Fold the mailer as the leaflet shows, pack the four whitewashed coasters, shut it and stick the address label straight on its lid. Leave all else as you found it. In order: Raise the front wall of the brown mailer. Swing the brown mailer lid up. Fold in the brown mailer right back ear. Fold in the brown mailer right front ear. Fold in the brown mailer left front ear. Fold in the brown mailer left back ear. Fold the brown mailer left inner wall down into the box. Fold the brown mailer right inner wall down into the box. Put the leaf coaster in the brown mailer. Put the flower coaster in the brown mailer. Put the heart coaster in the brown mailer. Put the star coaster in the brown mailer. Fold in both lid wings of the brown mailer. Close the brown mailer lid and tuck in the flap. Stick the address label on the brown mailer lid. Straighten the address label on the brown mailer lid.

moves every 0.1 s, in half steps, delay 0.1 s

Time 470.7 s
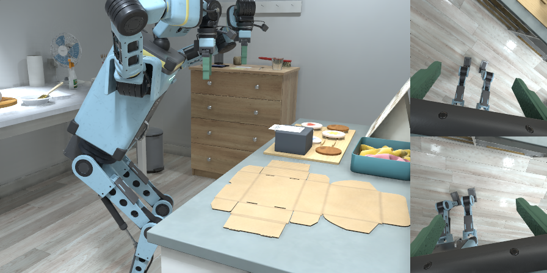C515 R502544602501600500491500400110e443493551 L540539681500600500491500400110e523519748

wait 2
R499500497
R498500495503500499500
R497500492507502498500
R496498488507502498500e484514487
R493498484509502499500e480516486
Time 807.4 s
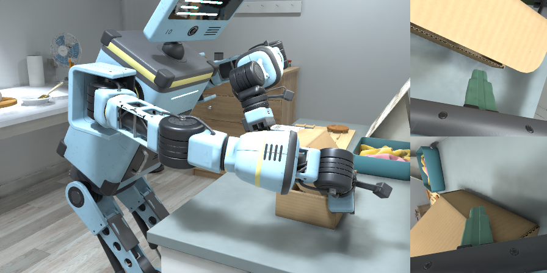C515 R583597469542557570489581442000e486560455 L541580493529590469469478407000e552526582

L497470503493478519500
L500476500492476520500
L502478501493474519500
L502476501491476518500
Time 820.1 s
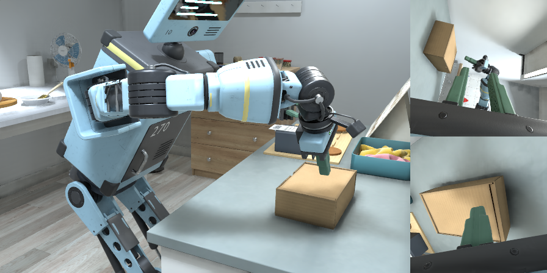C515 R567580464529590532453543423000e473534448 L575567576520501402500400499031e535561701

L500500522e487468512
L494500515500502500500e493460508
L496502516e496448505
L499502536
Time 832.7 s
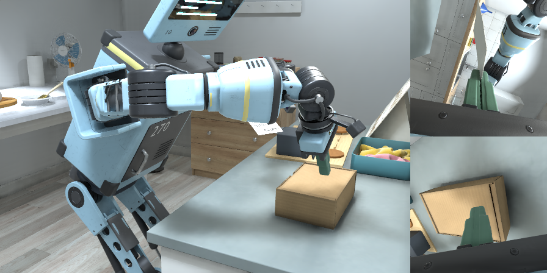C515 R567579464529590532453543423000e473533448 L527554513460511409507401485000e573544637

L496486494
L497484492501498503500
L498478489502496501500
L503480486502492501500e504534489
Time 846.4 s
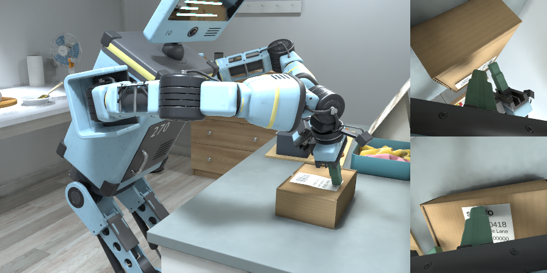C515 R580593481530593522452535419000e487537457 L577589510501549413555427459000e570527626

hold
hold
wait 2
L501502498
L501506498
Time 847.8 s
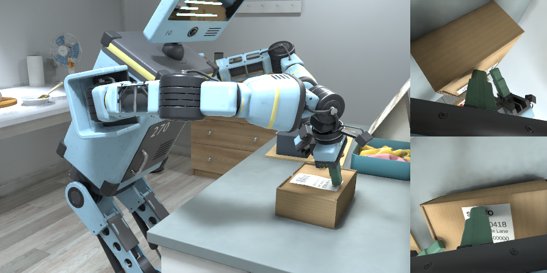C515 R580593481530593522452535419000e487537457 L578592510501550413555427459000e571530626

hold
R500506500499500502500
hold
hold
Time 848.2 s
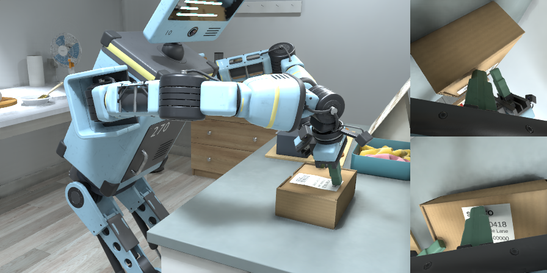C515 R580593481530593522452535419000e487537457 L578592510501549413554427459000e571531626

hold
R497506501499500502500
R494508504497500503500
R489508506496500505500 L502512501
R484508507496500505500
R484510509495500507500
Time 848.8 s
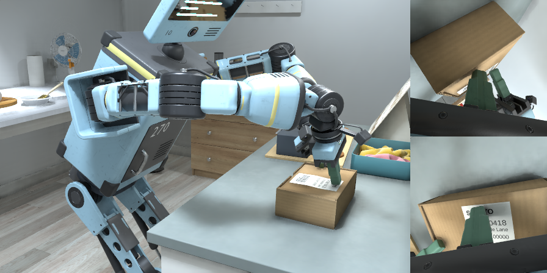C515 R579593482529594519452532418000e487536457 L578592510501549413554427459000e571531626

R484508509495500507500
R481510510495498507500
R479510509495498509500
R479510509495500509500
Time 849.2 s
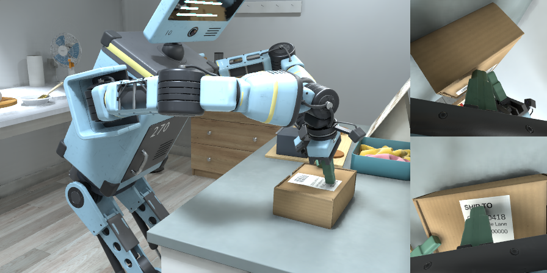C515 R576593483526595515451527417000e486534457 L578592510501549413554427459000e571531626

R481508510493500506500
R481510510493500506500
R481510510495500509500
R481510510495500509500
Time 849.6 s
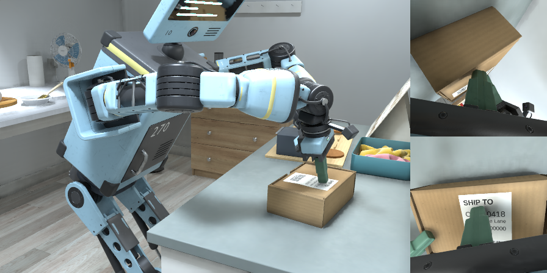C515 R572593485523597510450520416000e486532457 L578592510501549413554427459000e571531626

R481510510495500507500
R481510510495500507500
R481510510495500509500
R481510510493500508500
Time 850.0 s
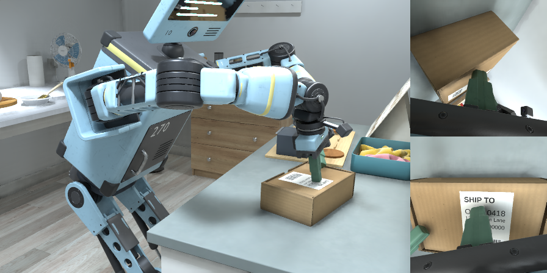C515 R568593487519598506449514415000e486530458 L578592510501549413554427459000e571531626

R482508508493500506500
R479510509495500507500
R479510509495500509500
R482508508495500509500
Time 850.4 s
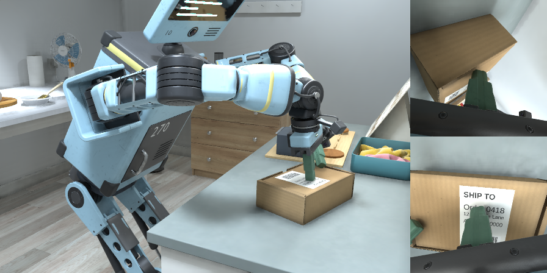C515 R565594489515599500449508415000e486528459 L578592510501549413554427459000e571531626

R483508506495500507500
R483508504495500507500
R485508505496500505500
R488508504496500505500
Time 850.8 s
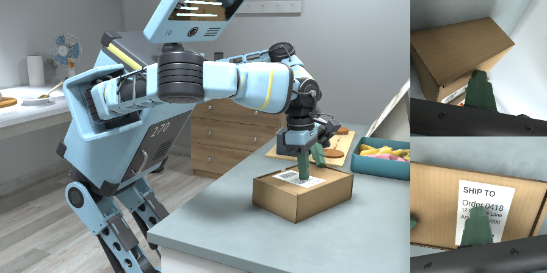C515 R562594490511599496449502414000e486527459 L578592510501549413554427459000e571531626

R490508503
R493508502
hold
hold
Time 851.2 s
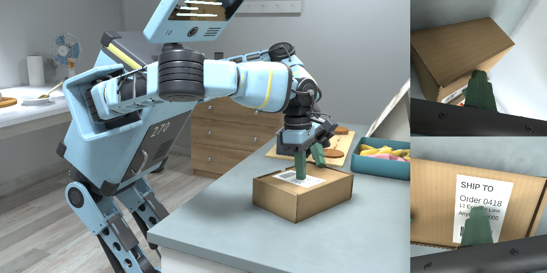C515 R560594491510599494449500414000e486526460 L578592510501549413555427459000e571531626

hold
hold
R500498500
R497496501501500503500
R495492507502500505500
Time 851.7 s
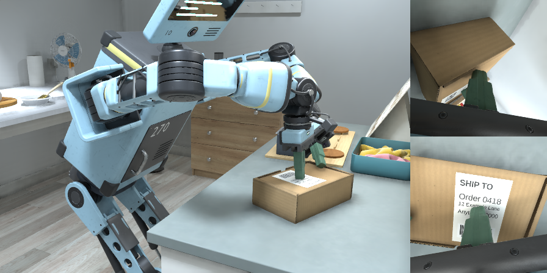C515 R560593491509599495449500414000e486526460 L578592510501549413554427459000e571531626

R491494512505500508500
R490500513506500511500
R490508513506500511500
R495512509
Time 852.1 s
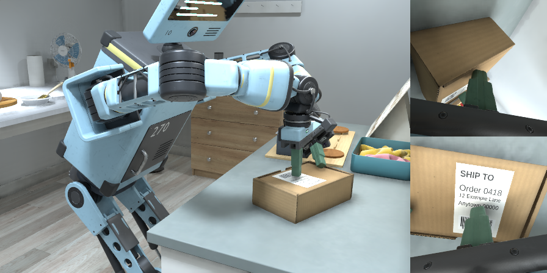C515 R557593494502600499449500414000e488527460 L578592510501549413554427459000e571531626

R499514502501500503500
R501510498
R501508498
hold
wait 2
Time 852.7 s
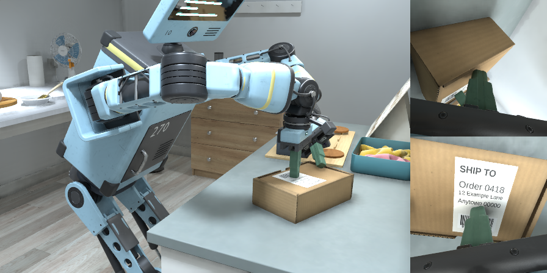C515 R557594494501600499449500414000e488528460 L578592510501549413554427459000e571531626

R499502497
R498496499
R494492504 L504512500
R493494508
R492502510501500498500
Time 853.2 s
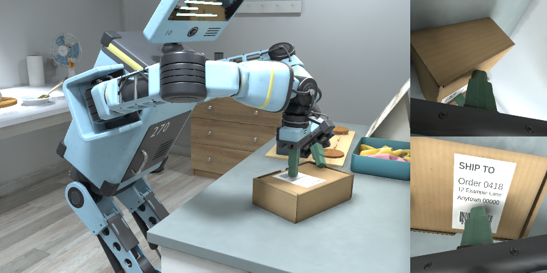C515 R556593495501600499449500414000e487527460 L578592510501549413554427459000e571531626

R493508508
R494510504
R499512502
hold
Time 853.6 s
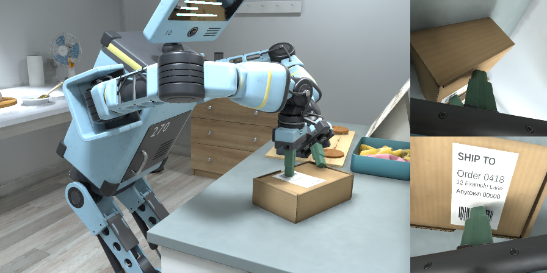C515 R554594497502600499449501414000e487527459 L578592510501549413554427459000e571531626

R502508501
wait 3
R502502501
R501496503
R497492507e500488504
R495492513
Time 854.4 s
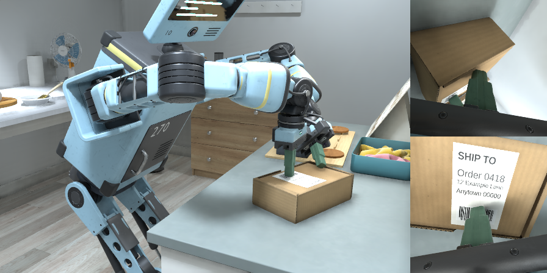C515 R554594497502600500449501414000e487526460 L578592510501549413554427459000e571531626

R494500515
R496508516
R498512510
R501512503
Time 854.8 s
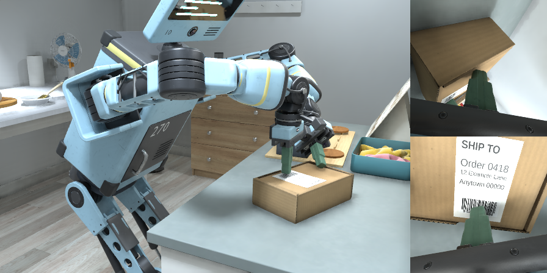C515 R553594501502600500449501414000e487526460 L578592510501549413554427459000e571531626

R503510499
hold
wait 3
R501504496
R502498494500498500500
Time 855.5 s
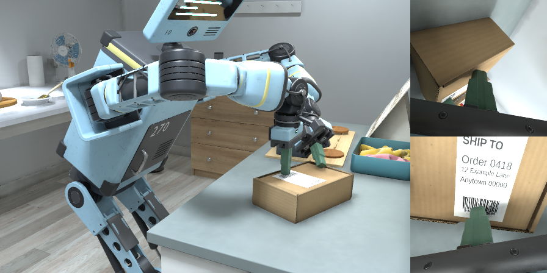C515 R553595501502600500449501414000e487526460 L578592510501549413554427459000e571531626

R507490488
R514486482
R521490474
R523496468
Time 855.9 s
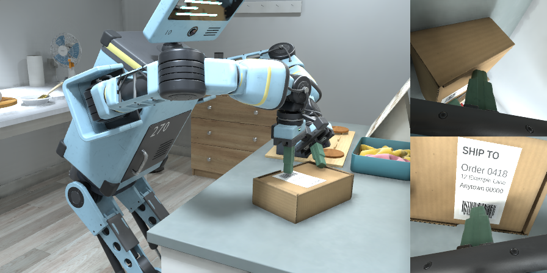C515 R555592497502600499449501414000e487526460 L578592510501549413554427459000e571531626

R525502469
R524506471
R520508476498500499500
R515510478e505500504
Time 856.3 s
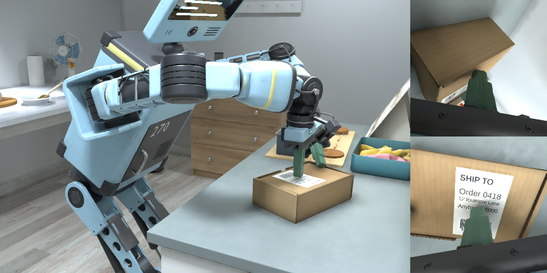C515 R560593491502600499449500414000e488528460 L578592510501549413554427459000e571531626

R510512487
R507510494
R504510500
hold
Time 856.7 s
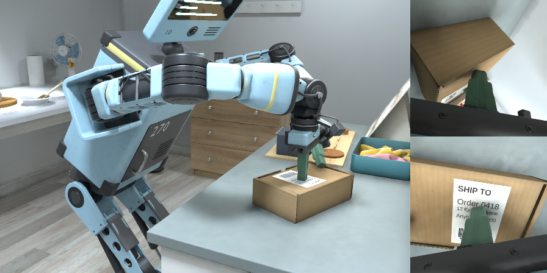C515 R561594489502600499449500414000e489528461 L578592510501549413554427459000e571531626

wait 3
R503504499
R505498498
R509494493
R511492489502500501500
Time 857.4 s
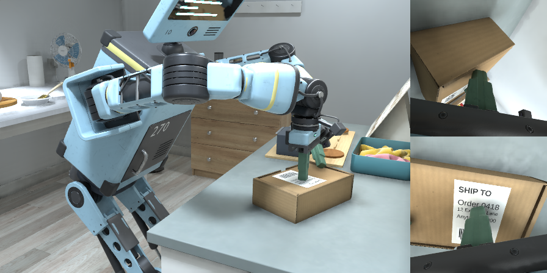C515 R562593489502600499449500414000e489528461 L578592510501549413554427459000e571531626

R511500487
R511508487
R508512490
R504512495500502500500
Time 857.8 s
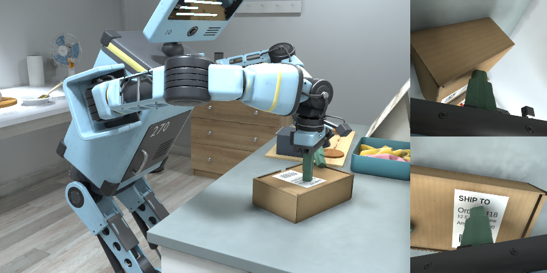C515 R564594486502600500449501414000e490530461 L578592510501549413554427459000e571531626

R501512496
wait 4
R501506496
R502502494
R506498490
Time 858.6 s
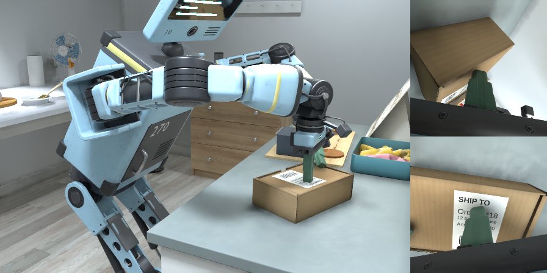C515 R564594486502600500449501414000e490530461 L578592510501549413554427459000e571531626

R510496485
R513498484
R513504484
R507510488
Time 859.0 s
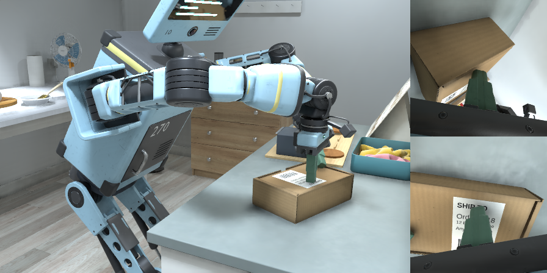C515 R566593483502600499449500414000e491531462 L578592510501549413554427459000e571531626

R503510493
R500512494
hold
hold
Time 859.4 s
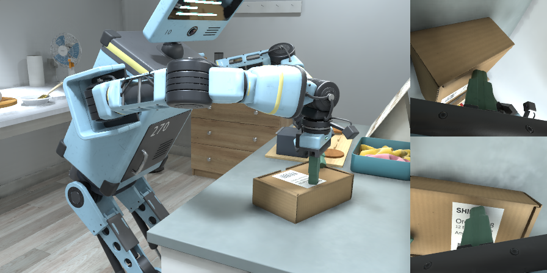C515 R566594482502600500449501414000e491531462 L578592510501549413554427459000e571531626

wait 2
R502506494
R503498493
R502486490
R501474492
R501474492e498480506
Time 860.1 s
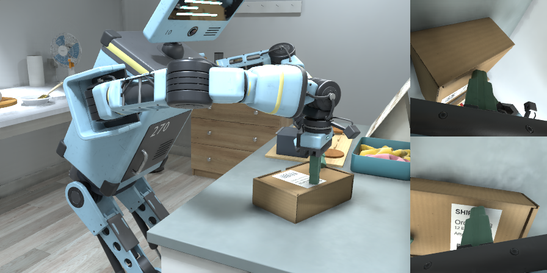C515 R566592481502600499449501414000e490530462 L578592510501549413554427459000e571531626

R501480492e499484504
R502486494
R501492496
R501500498
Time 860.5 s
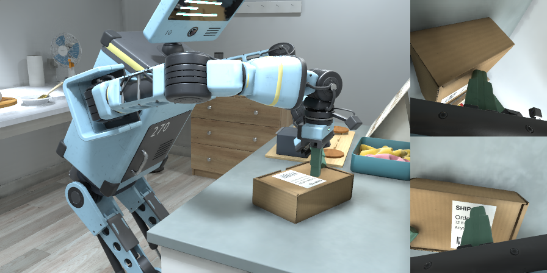C515 R566587480502600499449501414000e490528462 L578592510501549413554427459000e571531626

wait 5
R503502499
hold
hold
hold
R500494496 L504506501
R494486493 L503496503
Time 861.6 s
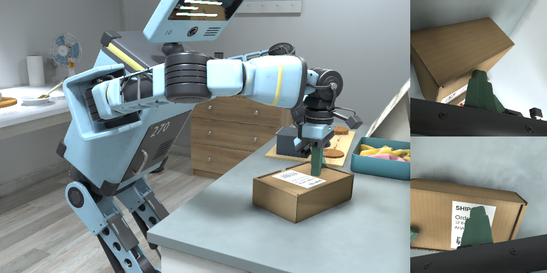C515 R566587480502600499449500414000e490528462 L578592510501549413554427459000e571531626

R487476490 L502482507
R477470489500500500525 L496466509500500500525
R463462484 L492450516500500500500
R450456479499500502540 L488442525502500501540
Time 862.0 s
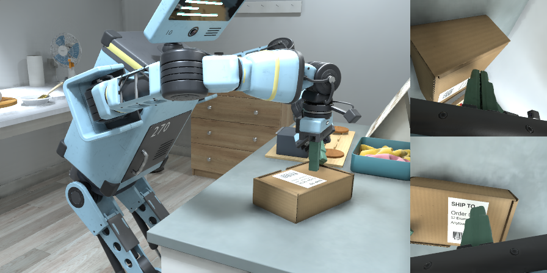C515 R562582477502600499449500414009e484524459 L578587512501550413555427459015e568522628

R442452477499500502538 L486434531500500500533
R439450480500500500540e444472474 L484434535500500500540
R443452482500500500535e444474478 L484438541500500500529
R445454481e450480480 L480442541
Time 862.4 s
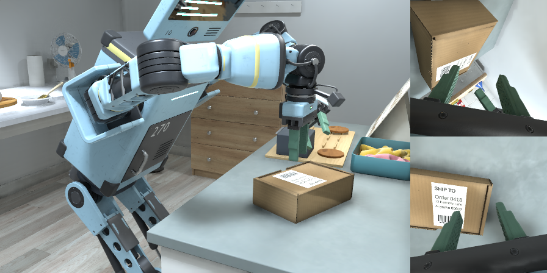C515 R550571473502600499449500414067e472519453 L575573519501550413555427459073e560506633

R455464484e459486484 L484454535e462448526
R466472489 L490468526e474468522
R480484492 L493482517e489488522
R488488493 L496488511e499500519
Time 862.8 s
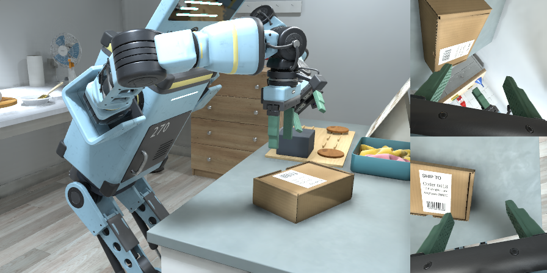C515 R541563469502600499449500414080e465516450 L571564526501550413555427459080e554498639

R494496498 L500494506e502502511
Le501502503
hold
hold
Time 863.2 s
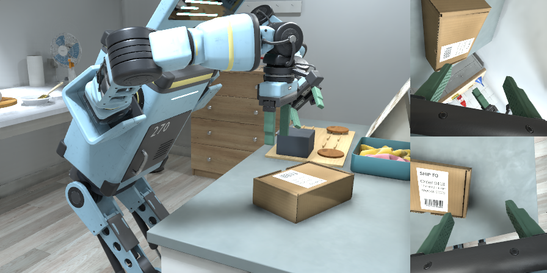C515 R540563469502600499449500414080e464516450 L571562527501550413555427459080e554499640

hold
hold
R498498499
hold
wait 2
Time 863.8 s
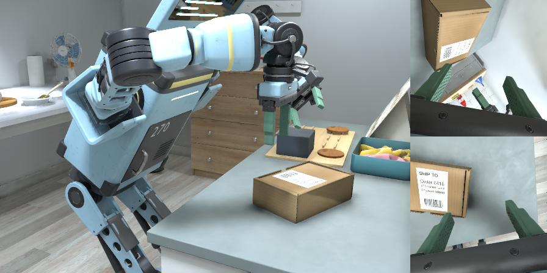C515 R539562469502600499449500414080e464516450 L571562527501550413555427459080e554498640

B497500500
B487502500
B474504500
L492496503500500500500 B461505500
B450506500
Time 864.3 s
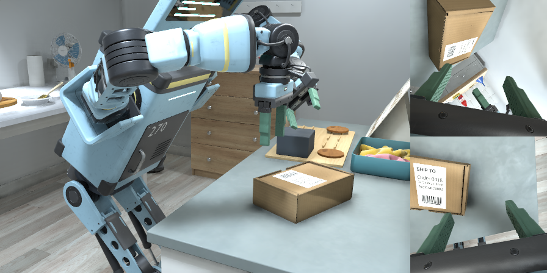C515 R534563473501600499449500414080e456516455 L566563531501550414555427459080e546498646

B443507500
L499498502 B440508500
B441508501
B444508501
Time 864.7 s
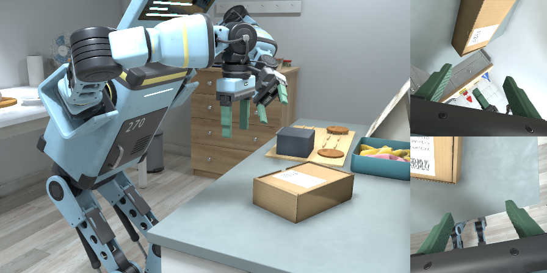C515 R512562487502600499449500414080e434516470 L544562545501550414555427459080e524498660

B450507500
B460505500
B472503500
B485502500
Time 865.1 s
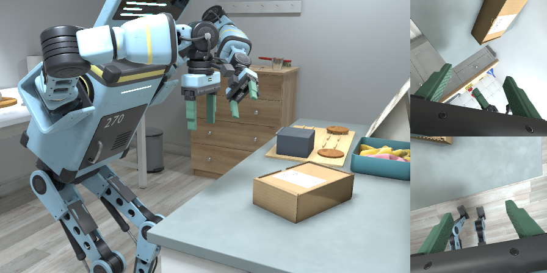C515 R495562500502600499449500414080e419516480 L526562558501550413555427459080e509498671

R505504498
L505504498
hold
hold
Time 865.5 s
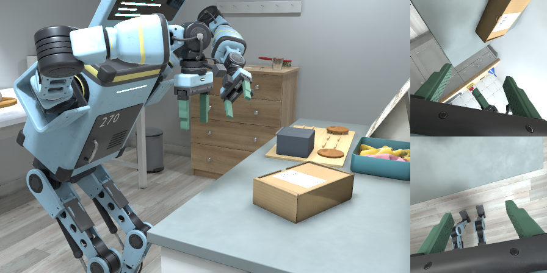C515 R494562500502600499449500414080e418516481 L526563558501550414555428459080e508498671

hold
hold
hold
hold
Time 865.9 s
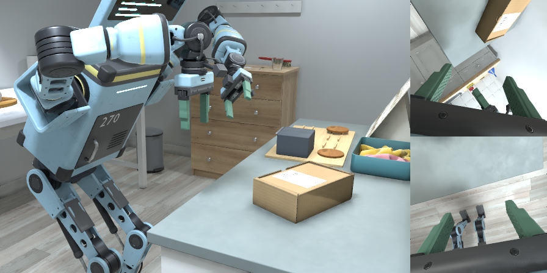C515 R494562500502600499449500414080e418516481 L525562558501550414555427459080e508498672

hold
hold
hold
hold
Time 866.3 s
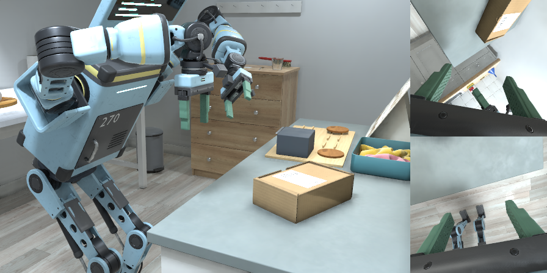C515 R493562500502600499449500414080e418516481 L525562558501550414555427459080e508498672

hold
hold
hold
hold
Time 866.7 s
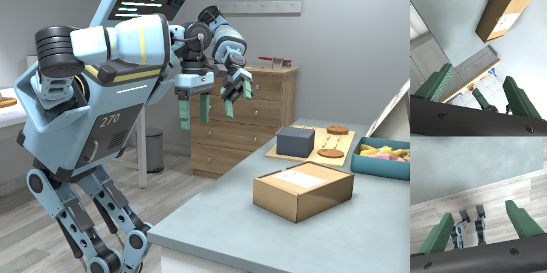C515 R493562500502600499449500414080e418516481 L525562558501550414555427459080e508498672

done
